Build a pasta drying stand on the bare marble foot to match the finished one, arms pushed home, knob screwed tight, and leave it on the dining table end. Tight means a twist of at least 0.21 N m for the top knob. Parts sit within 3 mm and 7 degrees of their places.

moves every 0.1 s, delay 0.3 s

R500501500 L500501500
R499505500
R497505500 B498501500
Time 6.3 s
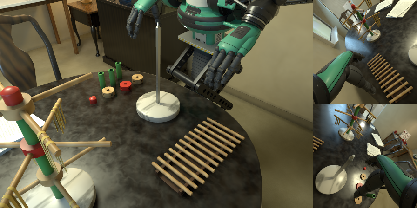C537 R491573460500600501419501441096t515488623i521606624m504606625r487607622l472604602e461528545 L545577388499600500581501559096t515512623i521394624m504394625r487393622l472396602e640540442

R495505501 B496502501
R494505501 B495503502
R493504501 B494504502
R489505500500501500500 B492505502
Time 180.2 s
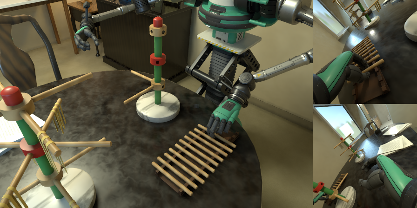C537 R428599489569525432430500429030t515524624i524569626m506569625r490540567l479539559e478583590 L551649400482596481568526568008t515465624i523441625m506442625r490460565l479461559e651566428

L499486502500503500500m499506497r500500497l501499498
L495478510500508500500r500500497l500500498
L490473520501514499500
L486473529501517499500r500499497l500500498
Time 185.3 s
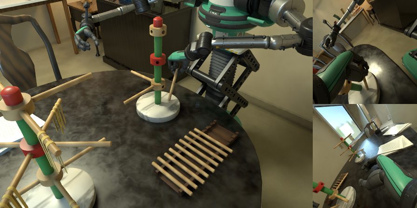C537 R428599489569525432430500429030t515524624i524569626m506569625r490540567l479539559e478583590 L521622464489599509565514425000t515455622i523445624m506446624r490457556l478458551e620565419

L506514510500494500500t501495498i499503499m500503498l500500499
L507517512500493500500t501490496i499504498m500505497r500500497l500500497
L507519513500492500500t501488496i499505498m500506497
L507521512500492500500r500500497l501500497
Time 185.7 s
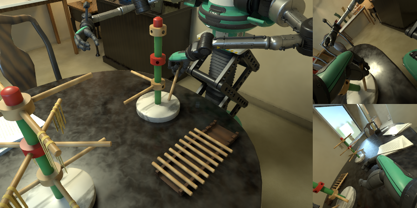C537 R428599489569525432430500429030t515524624i524569626m506569625r490540567l479539559e478583590 L522623466489599508567514427000t515459624i524447626m506448626r490460566l479461560e621565419

L506522510500492500500r500500497
L505523509501493500500l501499498e500502500
L504524508501493500500r500500497l500500498
L504523507500493500500l500500498
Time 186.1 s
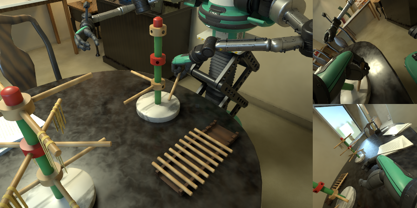C537 R428599489569525432430500429030t515524624i524569626m506569625r490540567l479539559e478583590 L525630471488599507575514436000t515456624i524448625m506449625r490460562l479461556e623566419

L504524505500493500500r500499497l500500498
L503524504500494500500l500499498
L502523503500496500500
L501520501r499499498l500499499
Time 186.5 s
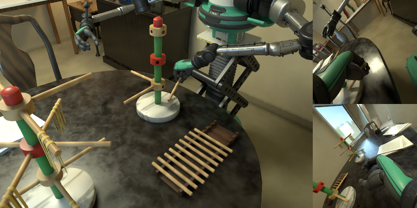C537 R428599489569525432430500429030t515524624i524569626m506569625r490540567l479539559e478584590 L527638474487599507582514444000t515456624i524448625m506449625r490460559l479460554e623568419

L501518500l500499499
L501516500r500499499
L501515500497500502500r500498499
L500513499494500503500
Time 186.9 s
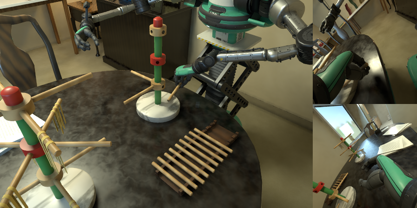C537 R428599489569525432430500429030t515524624i524569626m506569625r490540567l479539559e478584590 L527645475487599506584514448000t515456624i524448625m506449625r490459557l478459552e623572420

L500511500494500503500
L500509500495500503500
hold
hold
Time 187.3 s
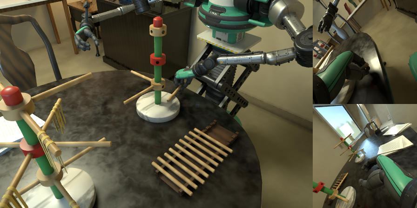C537 R428599489569525432430500429030t515524624i524569626m506569625r490540567l479539559e478584590 L527649475484599501584514447000t515456624i524448625m506449625r490457556l478459551e623575421

hold
hold
Lt501492497i498504498m499504498r500500501
Lt500498499i499500499m500500499r500501502l500501501
Lt500505500i500497500m500496500r500502505l501502506
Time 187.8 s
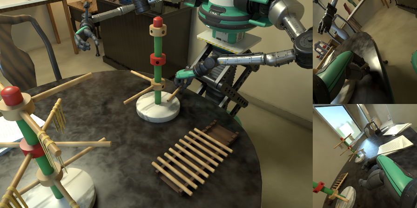C537 R428599489569525432430500429030t515524624i524569626m506569625r490540567l479539559e478584590 L527650475482598498584514447000t515456624i524448625m506449625r490457556l478459551e623577421

Lt500507501i500496501m500495501r500502508l500502505
Ll500501503
Lr500501505l500500502
Lt500503500i500498500m500498500r500500502
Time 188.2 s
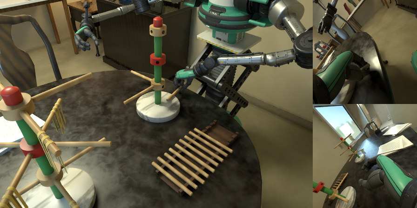C537 R428599489569525432430500429030t515524624i524569626m506569625r490540567l479539559e478584590 L527650475482598498584514447000t515458623i524446625m506446625r490459560l479460555e623577421

Ll501500502
hold
Lm500499500l500500502
Lt500502500i500498500m500497500
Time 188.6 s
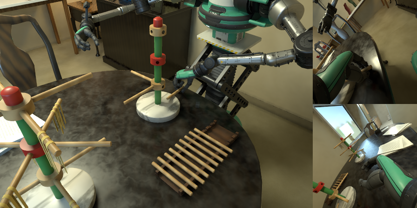C537 R428599489569525432430500429030t515524624i524569626m506569625r490540567l479539559e478584590 L527650475482598498584514447006t515464624i523443626m506443626r490460566l478461558e623577421

Ll500500501
hold
Lt500501500
Lt500503500i500497500m500498500
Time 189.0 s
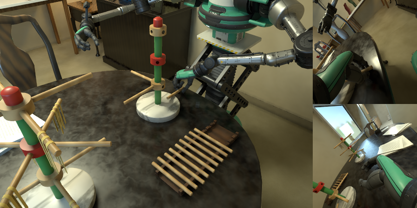C537 R428599489569525432430500429030t515524624i524569626m506569625r490540567l479539559e478584590 L527650475482598498584514447010t515465624i523441626m506441625r490459566l478461559e623577421

hold
hold
hold
Lt500502500i500498500m500497500
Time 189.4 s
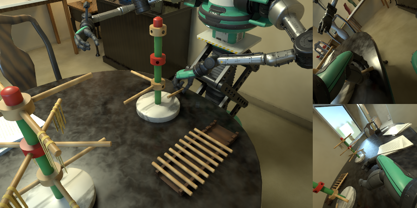C537 R428599489569525432430500429030t515524624i524569626m506569625r490540567l479539559e478584590 L527650475482598498584514447014t515468624i523439626m506438625r490459566l478461560e623577421

hold
Lm500498500
hold
hold
hold
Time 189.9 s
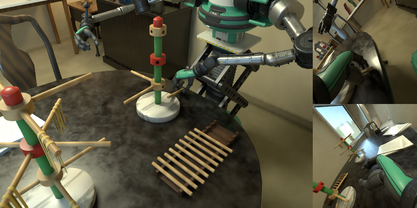C537 R428599489569525432430500429030t515524624i524569626m506569625r490540567l479539559e478584590 L527650475482598498584514447020t515471624i524436626m506435626r490459566l478461560e623577421

L498504497498500502500
L497502494496500503500
L496501492495501504500
L495501491495501505500
L494502489494501506500
L494501489494501505500
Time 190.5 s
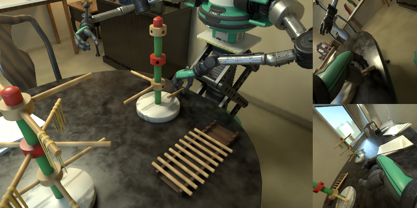C537 R428599489569525432430500429030t515524624i524569626m506569625r490540567l479539559e478584590 L526649473480598495583514446020t515471624i524436626m506435626r490459566l478461560e624577421

L495501491495501505500
L496502493496501504500
L498504496497500502500
hold
